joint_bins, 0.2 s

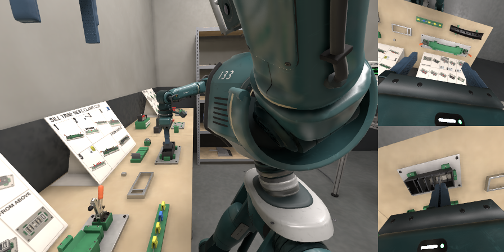R joints 94 83 -103 130 -96 83 -133, 324 -331 91, 0 0 -100, 0 100 0, 2. L joints 141 43 -96 93 131 -115 57, 359 211 456, 0 0 -100, 0 100 0, 110. Torso joints 415. Base. Camera 193 468 386, 3 -96 -27, -100 -2 -2

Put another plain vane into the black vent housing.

127 128 127 128 127 126 128 9 128 128 128 128 128 128 128 255 128 128 128 128
